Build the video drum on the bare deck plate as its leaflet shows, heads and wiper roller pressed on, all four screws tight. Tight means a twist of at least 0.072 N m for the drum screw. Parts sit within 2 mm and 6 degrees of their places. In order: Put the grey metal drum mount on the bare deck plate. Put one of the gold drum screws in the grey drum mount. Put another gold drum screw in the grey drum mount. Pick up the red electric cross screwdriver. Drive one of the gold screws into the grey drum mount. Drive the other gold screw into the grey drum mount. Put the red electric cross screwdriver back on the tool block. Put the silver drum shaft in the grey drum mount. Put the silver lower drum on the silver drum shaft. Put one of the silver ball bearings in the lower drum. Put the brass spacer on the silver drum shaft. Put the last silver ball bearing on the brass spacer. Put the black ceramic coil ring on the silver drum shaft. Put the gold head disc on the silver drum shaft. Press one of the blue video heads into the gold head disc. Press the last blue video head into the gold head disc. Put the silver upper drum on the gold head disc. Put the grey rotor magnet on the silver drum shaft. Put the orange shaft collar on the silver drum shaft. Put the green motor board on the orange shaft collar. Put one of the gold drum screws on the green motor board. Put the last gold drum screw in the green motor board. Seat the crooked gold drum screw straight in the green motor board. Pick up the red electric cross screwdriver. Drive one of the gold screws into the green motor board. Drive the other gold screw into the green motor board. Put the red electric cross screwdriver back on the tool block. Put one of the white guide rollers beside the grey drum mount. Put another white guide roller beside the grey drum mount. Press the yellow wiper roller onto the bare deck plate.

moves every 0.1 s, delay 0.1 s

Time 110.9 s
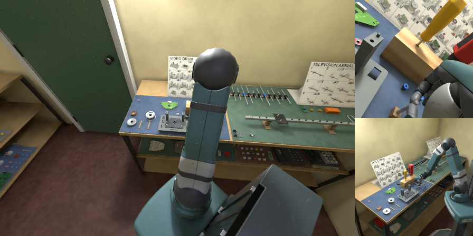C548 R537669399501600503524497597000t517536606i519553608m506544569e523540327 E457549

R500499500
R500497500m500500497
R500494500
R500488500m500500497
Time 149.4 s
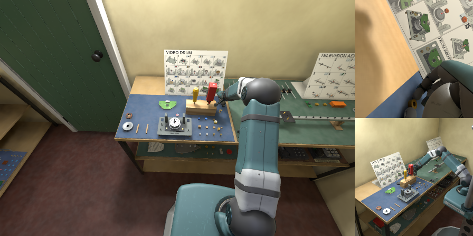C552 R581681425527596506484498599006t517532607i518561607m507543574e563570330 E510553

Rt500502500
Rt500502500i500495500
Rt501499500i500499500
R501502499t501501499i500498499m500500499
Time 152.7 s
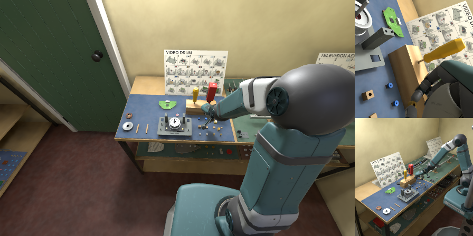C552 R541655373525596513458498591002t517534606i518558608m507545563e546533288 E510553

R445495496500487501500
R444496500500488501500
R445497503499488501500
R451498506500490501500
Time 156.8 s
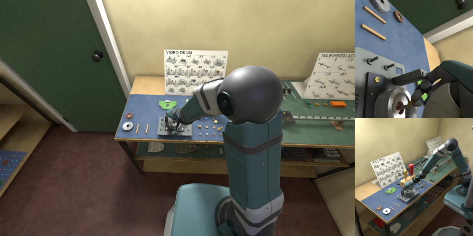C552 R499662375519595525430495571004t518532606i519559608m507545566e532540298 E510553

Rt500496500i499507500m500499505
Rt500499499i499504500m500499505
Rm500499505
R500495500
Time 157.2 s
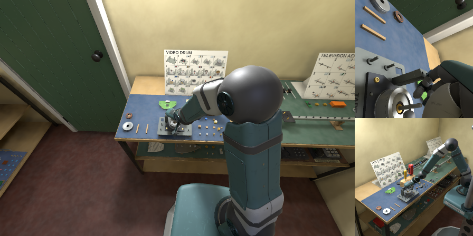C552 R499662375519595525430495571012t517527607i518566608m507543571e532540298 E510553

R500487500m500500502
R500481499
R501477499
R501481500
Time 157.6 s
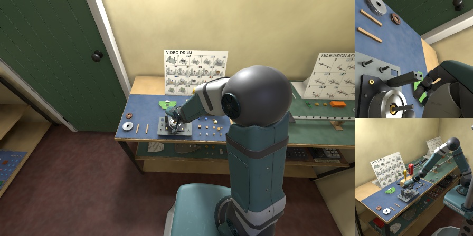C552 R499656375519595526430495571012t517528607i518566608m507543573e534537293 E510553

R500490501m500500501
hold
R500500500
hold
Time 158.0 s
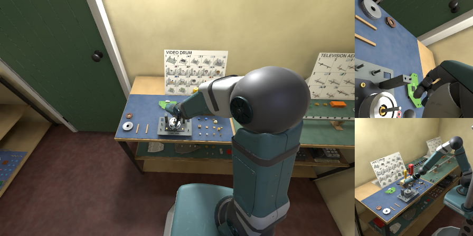C552 R499653375519595525430495571012t517528607i518566608m507543574e535536291 E510553

hold
hold
hold
R501500500
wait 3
Rt500499501i499501502
Rt501494509i498509511
Rt501480517i497524517
Rt501471516i499531513
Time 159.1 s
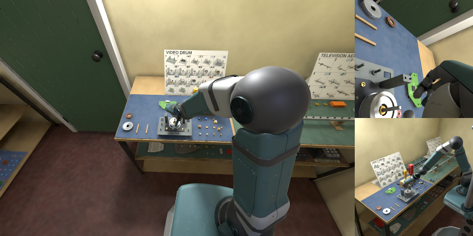C552 R500653375519595525430495571019t518524613i516573616m507543574e535536291 E510553

Rt499471507i500524504
Rt498481500i501512500
Rt497489498i501507499
hold
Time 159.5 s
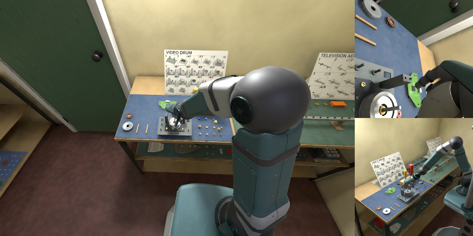C552 R500653375519595525430495571066t517492624i515603625m507543574e535536291 E510553

hold
Ri500501500
R500499502499501500500t500504501i499495501
R501497506498502500500i499496501
R501496510496503500500t500507501i500492501
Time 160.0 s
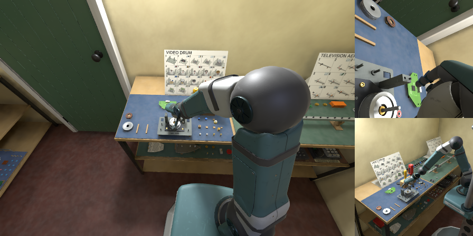C552 R500652376519595524431496572066t515491624i515601625m507543574e535536292 E510553

R502495513495504500500t500507500i500493500
R502496514495505501500i500494500
R502496514495505501500t500505500i500495500
R503497514495505501500t500506500i500494500
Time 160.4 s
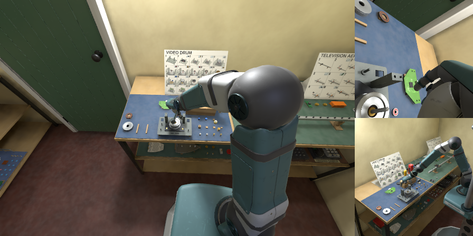C552 R500650382520597515436501577055t516499624i515593625m507543574e535538294 E510553

R503497514495506501500t500507500i500494500
R503498514495506501500t500506500i500494500
R503499514495506501500t500506500i500494500
R503499514496506502500t500506500i500494500
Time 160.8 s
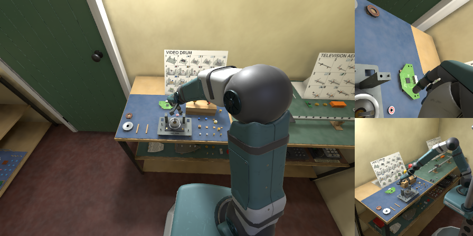C552 R501650387519598506442506582043t516506624i515585625m507543574e535540299 E510553

R502499514496506502500t500505500i500494500
R502500514495506502500t500505500i500495500
R503501514495507502500t500504500i500495500
R503502514495507502500t500504500i500495500
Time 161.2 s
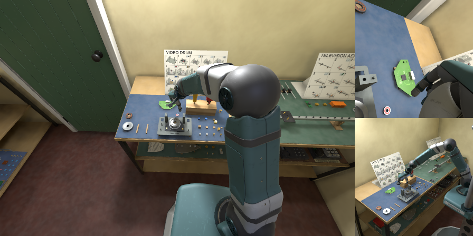C552 R502650393516599497451511586034t515512624i515578625m507543574e534543303 E510553

R503502514495507502500t500504500i500495500
R503503514495508502500t500504500i500495500
R503505514496508502500t500504500i500495500
R503507513496508502500t500504500i500496500
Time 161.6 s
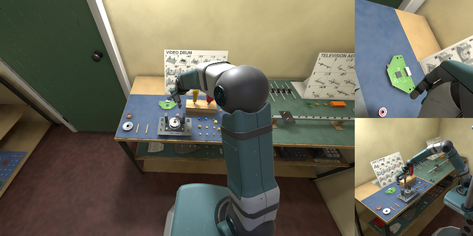C552 R503651399513598488460516590026t515517624i515572625m507543574e534547309 E510553

R503509513496508502500t500504500i500496500
R503512513497508503500t500504500i500496500
R502516511497508502500t500504500i500495500
R502518508498506502500t500504500i500495500
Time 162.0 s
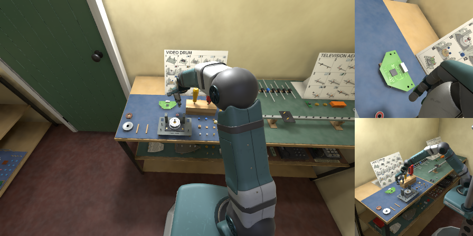C552 R504656404507598481471520593019t516521624i515567625m507543574e533553315 E510553

R501517505499503501500t500504500i500495500
R501512502t499504500i500495500
Rt499504500i500495500
R500501500t500504500i501495500
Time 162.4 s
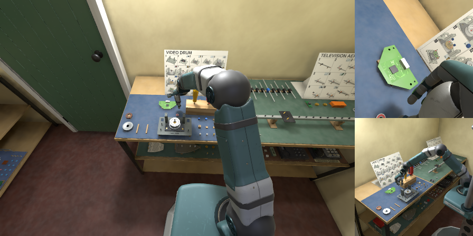C552 R504662405506598480473521594011t515526624i515561625m507543574e533556318 E510553

R500500500t500505500i500495500
Rt500505500i500495500
Rt500505500i501495500
Rt500505500i501494500
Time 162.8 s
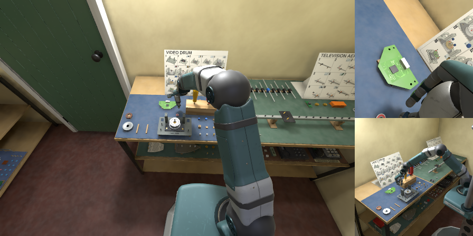C552 R504662405506598480473521594003t515532624i516555626m507543574e532556318 E510553

Rt500505500
Rt500505500
Rt500505500
Rt500505500
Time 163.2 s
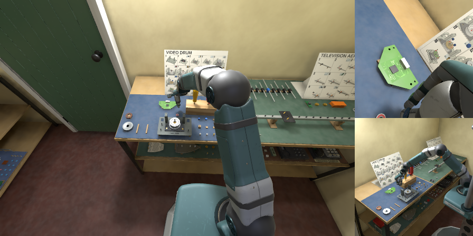C552 R504662405506598480473521594000t515537625i517551626m507543574e532556318 E510553

Rt500505500
Rt500502499i500497499
R500503497t500506498i501493498m500500498
R500508492t500504498i501495498m500500497
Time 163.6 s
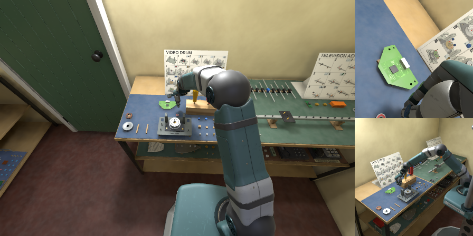C552 R504662404506598480473521594000t515539624i517551625m507543574e532556318 E510553

R500511488m500500497
R499513486m500500497
R499513487500499500500m500500497
R500510489
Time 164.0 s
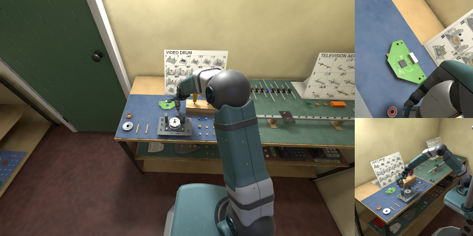C552 R504668399506598480472521594000t515540624i517551625m507543570e532555317 E510553

R500506493
hold
hold
R500501500
R500505500t500503499
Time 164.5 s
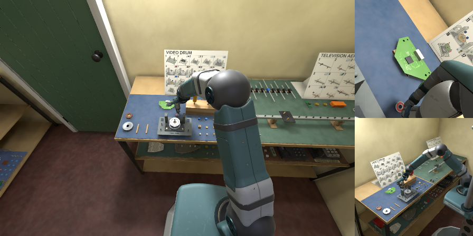C552 R504669397506598480472521594000t515540624i517551625m507543569e532555317 E510553

R500508500i500497499
R500509501
R500508500i501497499
R500508500
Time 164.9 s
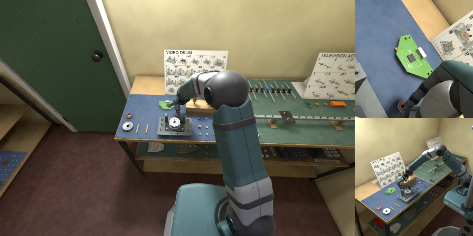C552 R504672397506598480472521594000t515540624i517551625m507543569e531557319 E510553

R500508500
R500506500
hold
hold
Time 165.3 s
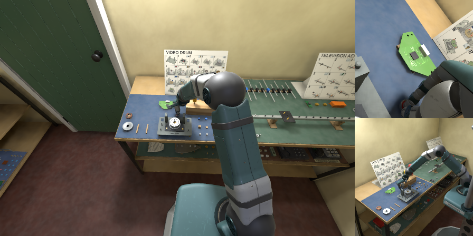C552 R504675398506598480472521594000t515539624i518551625m507543569e531558320 E510553

R501502502
R501502506
R501501512500501500500t500503499
R502501516i500499500
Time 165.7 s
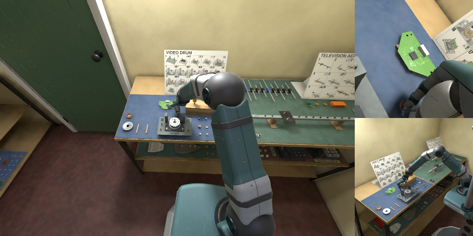C552 R504675399506598480472521594000t515539624i518550625m507543569e531559321 E510553

R502501514500501500500
R501501510
R501502506
hold
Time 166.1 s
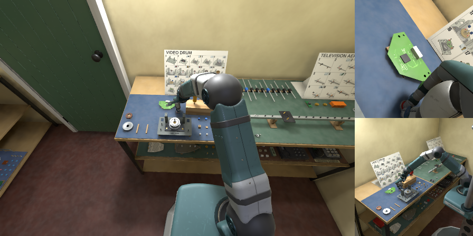C552 R504675405506598480474521594000t515538624i518549625m507543569e531562323 E510553

Rt500503499
R500501500
Rt500503498
R500500500i500500499
R499495499
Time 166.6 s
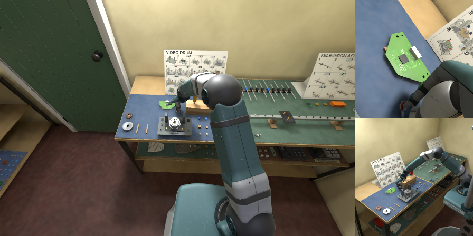C552 R504675405506598480474521594000t515538624i518549625m507543569e531562323 E510553

R499490499
R500486500i500499500
R501486500
R500491500t500498501i500502501m499500506
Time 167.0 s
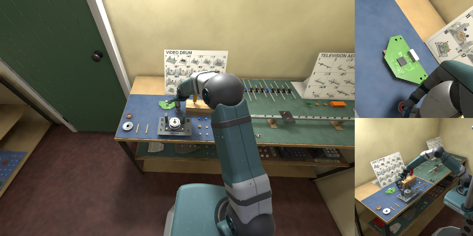C552 R504671405506598480474521594000t515539623i517551625m507543569e532559321 E510553

R500497500
Rt500499501
Rt501501500
hold
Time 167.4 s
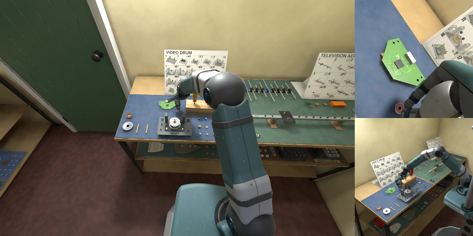C552 R504669405506598480474521594000t515538624i517553626m506543575e532559321 E510553

Rt500495502i498509502
Rt500482503i497527503
Rt500463502i498543500
Rt501460498i500540496
Rt501469496
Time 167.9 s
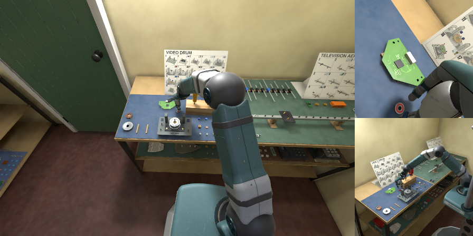C552 R504669405506598480474521594038t515512628i515587628m506543575e532559321 E510553

Rt500482496i500512497
Rt500492498
hold
hold
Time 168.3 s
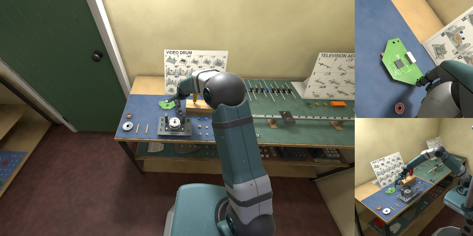C552 R504669405506598480474521594072t515488623i515606624m506543575e532559321 E510553

R500501500502500501500t500506502i500488502
R501502499504500501500t500511501i500483499
R502503500506500502500t500511501i500485497
R503505500507501502500t500511499i500488487
R503507500507501502500t500509494i501488484
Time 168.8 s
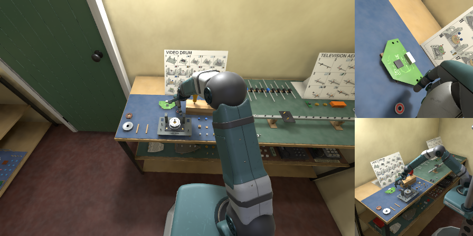C552 R505671405504599487473514595051t516499625i515587622m506543575e532558320 E510553

R503507501506500502500t499511488i501490488
R503507501506500502500t500511484i501490495
R503506500507501502500t501511487i501492499
R502504500506500502500t502512493
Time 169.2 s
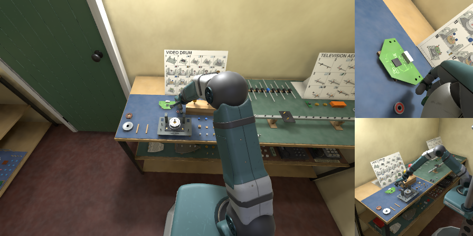C552 R506674406501600496474504596029t516514611i516572608m506543575e533558320 E510553

R501501499504500501500t500505499i500498499m500500499
R501501499t500506498i502491497m501500497
R501500500501500500500t500501499i500499500m501500500
Rt501501500i500502501m500500501
